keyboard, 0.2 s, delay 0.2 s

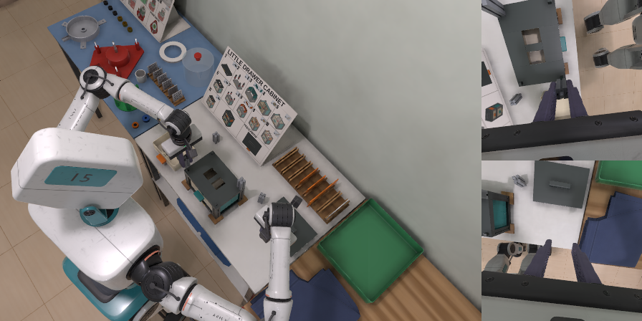R 147 1158 303, 0 100 0, 63 0 -78, 44. L -139 1200 602, 0 100 0, -78 0 -63, 21. Base. Camera 1402, 4 89 45, 100 -5 0

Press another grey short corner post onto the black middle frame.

L> d1 f9 s1 x21
